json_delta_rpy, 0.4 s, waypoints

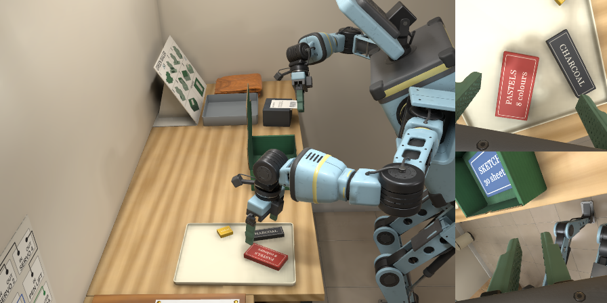R 440 -134 155, -10 61 -78, -3 -79 -61, 24. L 480 493 92, 15 -7 -99, -39 -92 1, 110. Base. Camera 266 1580 970, 23 -84 -50, -97 -22 -7

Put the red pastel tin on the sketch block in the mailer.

{"left": {"position": {"x": 0.7, "y": 16.2, "z": -20.4}, "rotation": {"roll": -0.1, "pitch": -0.2, "yaw": 2.5}}, "base": {"forward": 0.2, "left": -0.1, "turn_left": 0.0}}
